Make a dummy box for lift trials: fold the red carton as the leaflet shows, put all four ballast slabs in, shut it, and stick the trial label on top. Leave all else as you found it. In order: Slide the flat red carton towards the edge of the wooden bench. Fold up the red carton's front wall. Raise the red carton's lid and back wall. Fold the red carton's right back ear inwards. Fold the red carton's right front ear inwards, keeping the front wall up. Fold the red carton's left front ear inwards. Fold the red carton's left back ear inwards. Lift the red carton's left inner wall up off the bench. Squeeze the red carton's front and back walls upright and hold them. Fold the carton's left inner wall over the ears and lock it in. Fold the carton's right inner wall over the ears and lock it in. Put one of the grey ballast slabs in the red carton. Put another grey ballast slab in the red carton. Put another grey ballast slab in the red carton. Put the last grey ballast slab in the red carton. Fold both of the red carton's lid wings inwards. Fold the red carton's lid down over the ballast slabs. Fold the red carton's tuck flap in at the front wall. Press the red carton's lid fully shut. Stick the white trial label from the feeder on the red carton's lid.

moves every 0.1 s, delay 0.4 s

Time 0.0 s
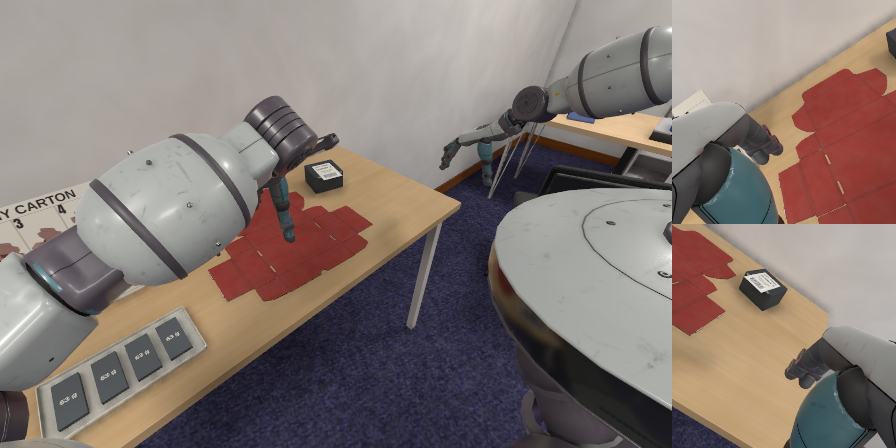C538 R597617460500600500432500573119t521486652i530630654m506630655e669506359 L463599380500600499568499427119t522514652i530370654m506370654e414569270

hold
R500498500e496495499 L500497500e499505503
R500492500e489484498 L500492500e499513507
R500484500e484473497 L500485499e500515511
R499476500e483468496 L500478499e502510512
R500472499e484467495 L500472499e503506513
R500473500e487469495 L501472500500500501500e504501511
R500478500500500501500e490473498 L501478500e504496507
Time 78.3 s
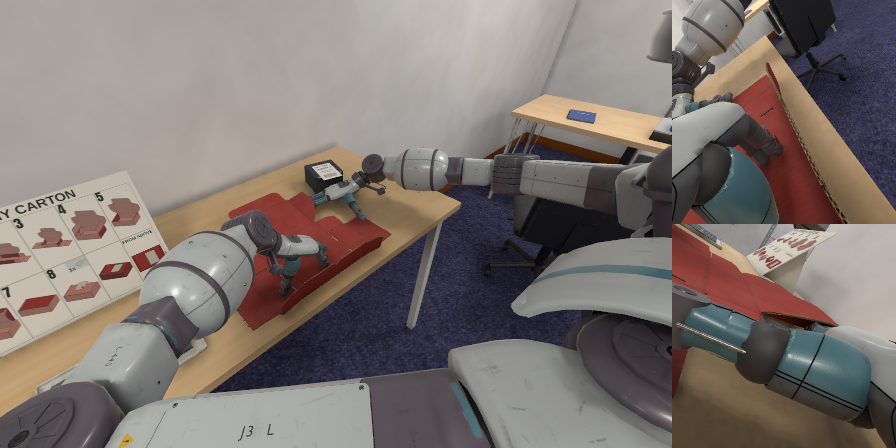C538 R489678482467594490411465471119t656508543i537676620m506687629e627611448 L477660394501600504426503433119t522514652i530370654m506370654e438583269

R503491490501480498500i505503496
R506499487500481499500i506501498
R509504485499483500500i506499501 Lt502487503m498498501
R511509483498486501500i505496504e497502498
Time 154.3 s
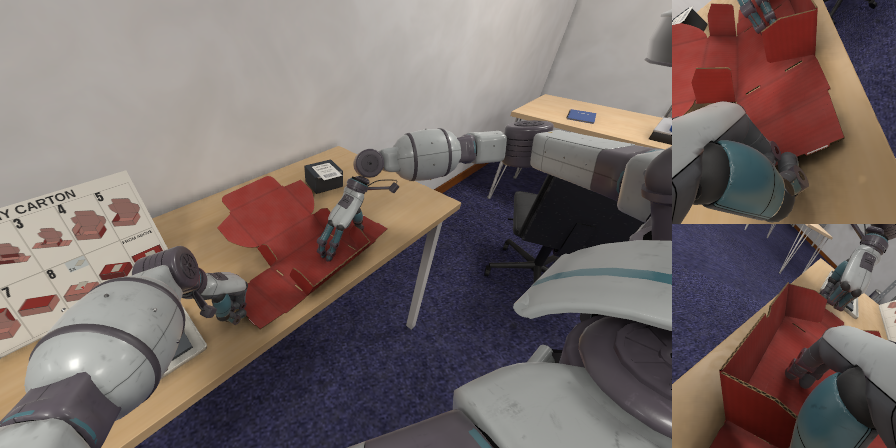C538 R504660426497600499433497426119t522484650i530630653m506631654e631591456 L433664363485598490451483414000t547421627i530447580m508450581e441575243

L507498512t499479478
L508498512t499479477
L507497512
L508497512
L507498512
Lt499479476
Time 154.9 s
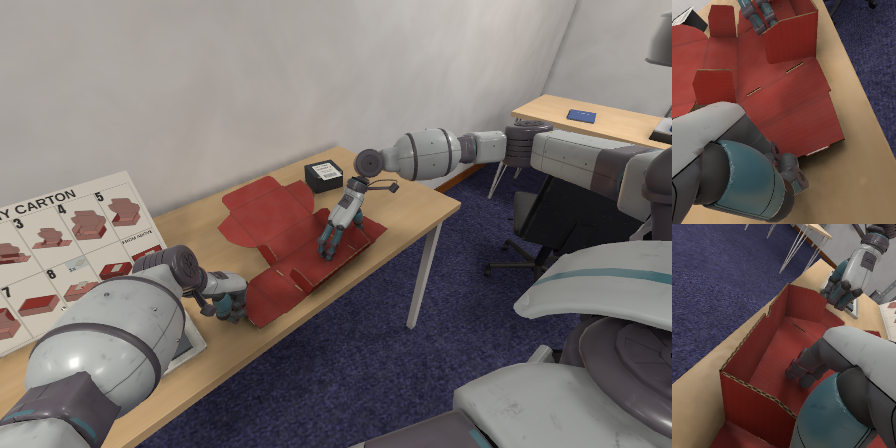C538 R504660426496600499433497426119t522484650i530630653m506630654e631591456 L433663363485598489451483415000t546422628i530447580m508450581e441575243

hold
hold
L507499512t499479476
Rm498503502 L508497513
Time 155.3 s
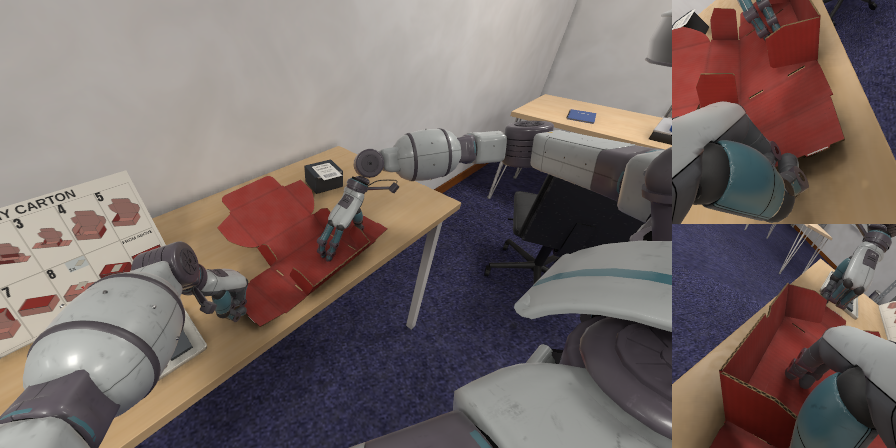C538 R504660426496600499433497426119t522484650i530630653m506630654e632592456 L433661364485598490451483415000t546422628i530447580m508450581e441575243

L509495514
L510495514
L510495514t499479477
L510497515
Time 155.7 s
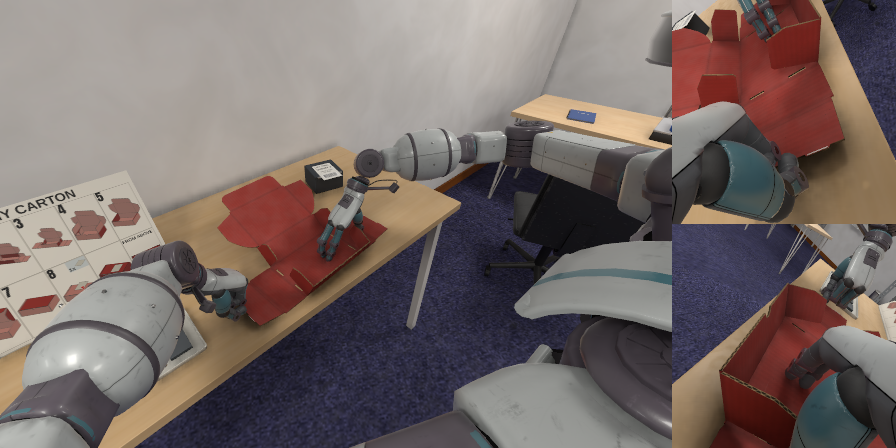C538 R504660426496600499433497426119t522484650i530630653m506630654e632592456 L433661364485598490451484415000t546422627i530447580m508450581e441575243

L510498515t499481480
L509500513i500501500
L506504510i500501500
Rm499502501 Lt498483484i499500499
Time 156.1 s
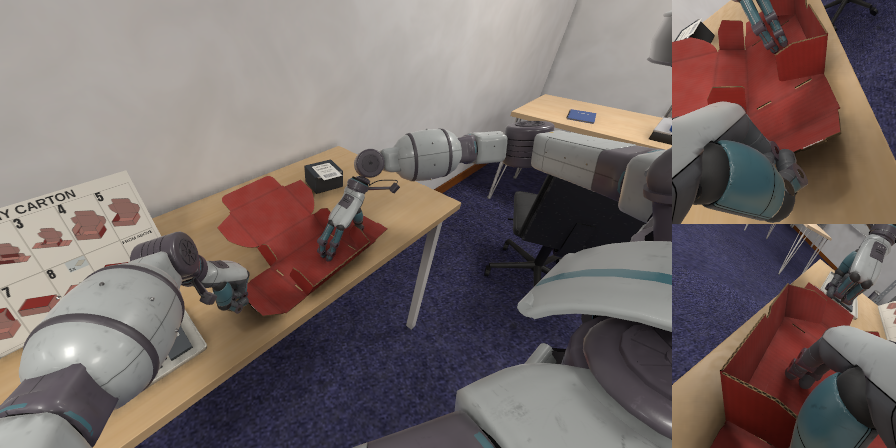C538 R504660426496600499433497426119t522484650i530630653m505630655e632592455 L435656366486599491450485415000t547419622i530446579m508450581e441574243

L500509503t497484485
Lt498498501
Lt498503505i499503500
Rm498501500 Lt498505506
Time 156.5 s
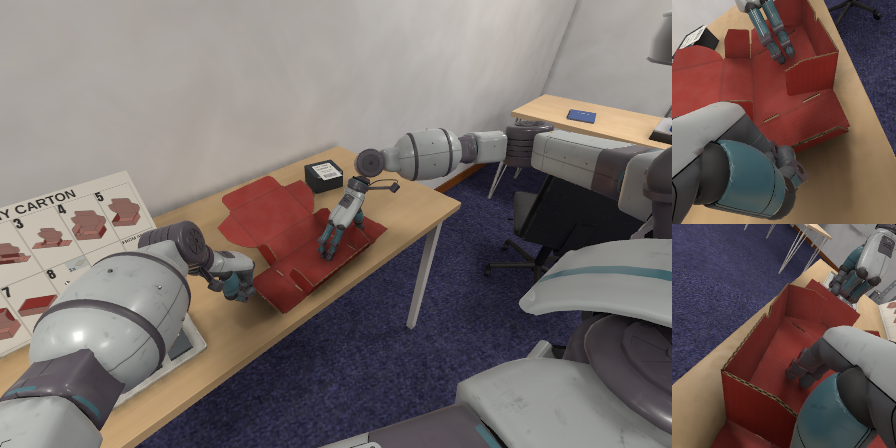C538 R504659427496600499433497426119t522485650i530630653m505631655e632591456 L438653369487599490451485414000t549417620i530445579m508450581e440573245

Li500503499
Rm498500500 Lt499501502
Rm498500501 Lm500499500
Rm498500502 Li500500499
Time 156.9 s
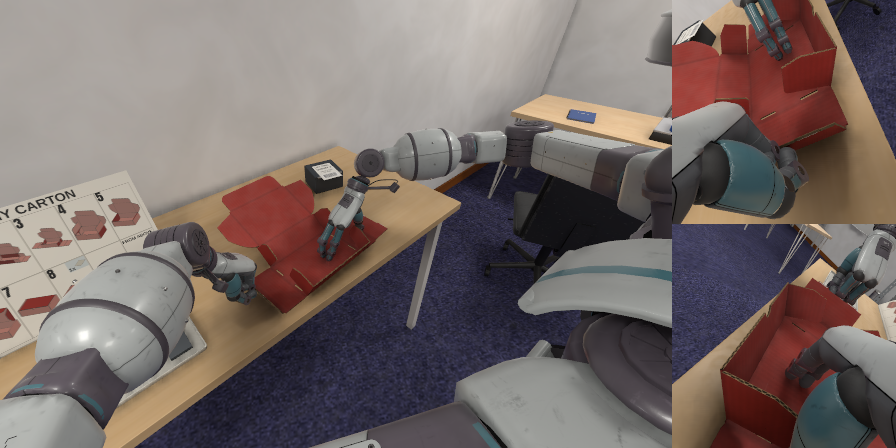C538 R504659427496600499432497426119t522485650i530630653m506632655e631591456 L438654369485598489452483414000t548419625i529445579m508450581e440573246

hold
Rm499499503
hold
Lt499498499
hold
Rm498499502
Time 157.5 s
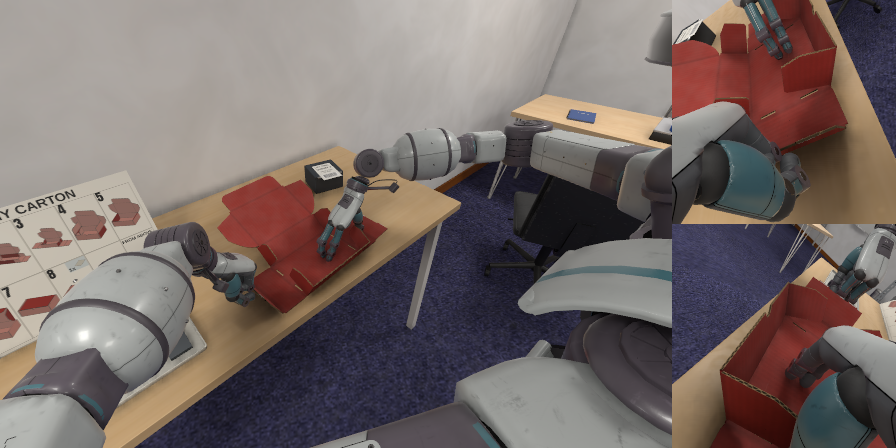C538 R504660427497600500433498426119t522485650i530630653m506631654e631591456 L438654369485598489452483414000t548423628i529447579m508450580e440573246

Lm499499501
hold
Rm498498502 Li500501499
Lm500500501
Lt499498499
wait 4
Rm498497503
hold
Lm501500500
hold
hold
hold
Rm499497502
hold
Lm499500501
Rm499497501
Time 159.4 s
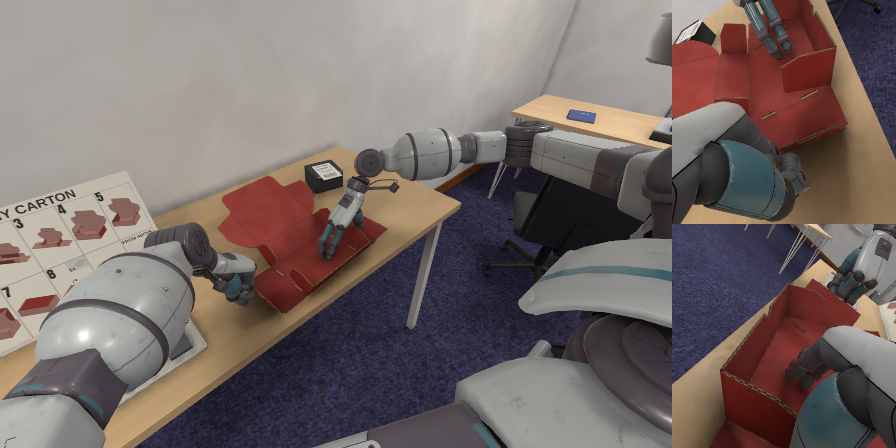C538 R504659427496600499433497426119t522485650i530630653m506631655e631591456 L438654369485598489452483414000t548422628i529447579m508450580e440573245

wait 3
Lm500499500
hold
hold
Rm498496503
hold
hold
Lm500500501
hold
hold
L498506503505501497500
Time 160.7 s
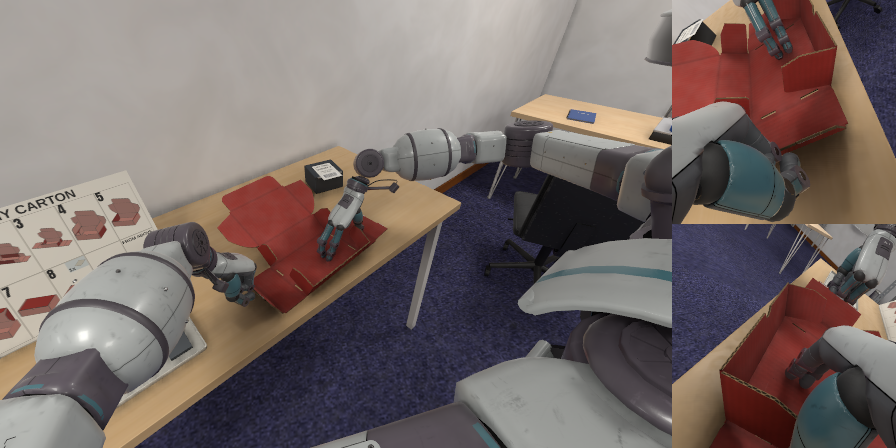C538 R504660426497600499433497426119t522484650i530630653m506631654e631591456 L438654369485598489452483414000t548422628i529447579m507450580e440573246

L499509503512501493500e505502484
L498511503516500491500
L498511503517500491500
L499510503517500491500
L499508504517500491500i501501500m501500501
Rm499496502 L500503505513500493500t499497499
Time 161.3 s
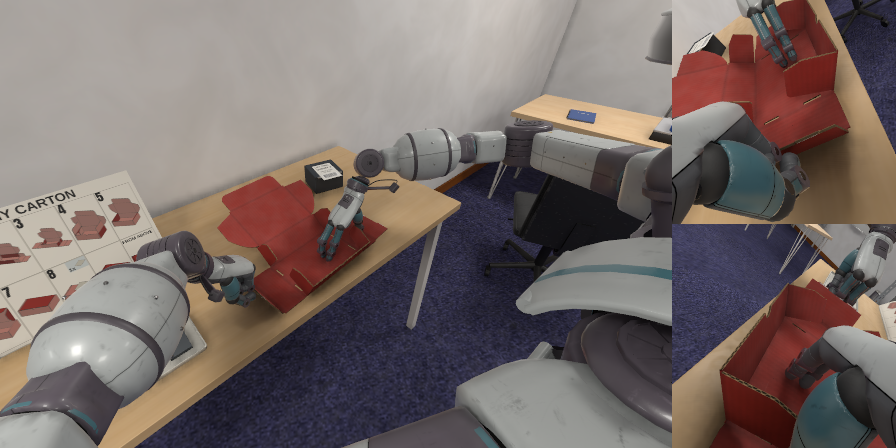C538 R504660426496600499433497426119t522484650i530630653m506631654e631591456 L439655370491600499451495413000t548422628i529447579m507450580e441574243

L500497507509500495500
L502492508i500501500
L503490508
L506486511501500499500t498497498m499500499
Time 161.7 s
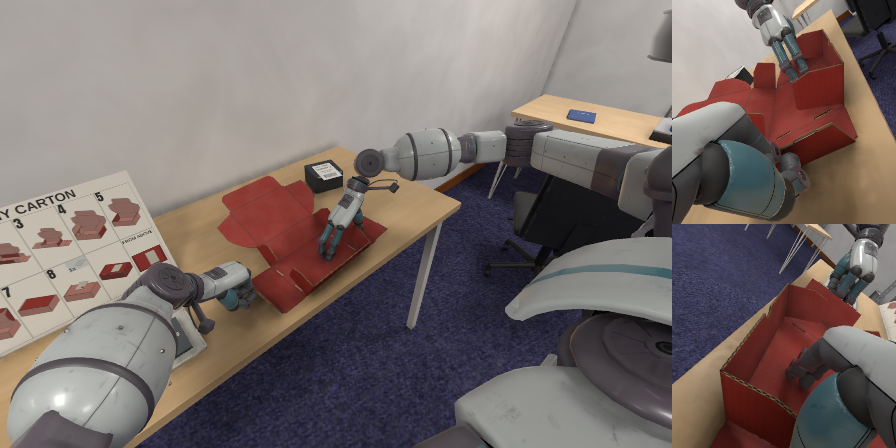C538 R504660426496600499433497426119t522484650i530630653m506631654e631591455 L440657371503597522452521415000t548422628i530447579m508450581e444577235

L508484514503500498500i500500499
L512483518505500497500t497496497
L515484521504500497500t497495496e497498507
L518487524503500498500e495496512
